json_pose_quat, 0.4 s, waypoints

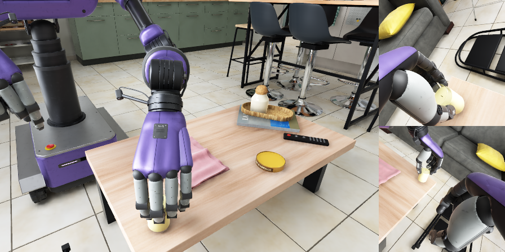R 661 -140 265, -3 17 -99, 98 17 0, 30, tips 26 43 218, 36 122 220, 3 76 130, -17 70 116, -37 68 104. L 999 86 100, 0 0 -100, -82 57 0, 54, tips 27 -40 218, 37 -119 219, 7 -120 219, -22 -114 213, -48 -118 192. Camera 1441 -99 584, -73 49 -48, 55 83 0
{"right": {"position": [0.661, -0.140, 0.265], "rotation": [0.066, -0.641, -0.763, -0.054], "gripper": 0.030, "thumb": [0.026, 0.043, 0.218], "index": [0.036, 0.122, 0.220], "middle": [0.003, 0.076, 0.130], "ring": [-0.017, 0.070, 0.116], "little": [-0.037, 0.068, 0.104]}, "left": {"position": [0.999, 0.086, 0.100], "rotation": [0.000, 0.463, -0.886, 0.000], "gripper": 0.054, "thumb": [0.027, -0.040, 0.218], "index": [0.037, -0.119, 0.219], "middle": [0.007, -0.120, 0.219], "ring": [-0.022, -0.114, 0.213], "little": [-0.048, -0.118, 0.192]}}

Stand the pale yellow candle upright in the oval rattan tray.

{"right": {"rotation": [0.062, -0.644, -0.761, -0.055], "index": [0.036, 0.121, 0.220], "ring": [-0.018, 0.070, 0.116]}, "left": {"position": [0.994, 0.105, 0.175], "rotation": [0.000, 0.463, -0.887, 0.001], "gripper": 0.040, "thumb": [0.028, -0.056, 0.214], "index": [0.036, -0.109, 0.216], "middle": [0.007, -0.114, 0.217], "little": [-0.048, -0.117, 0.192]}}
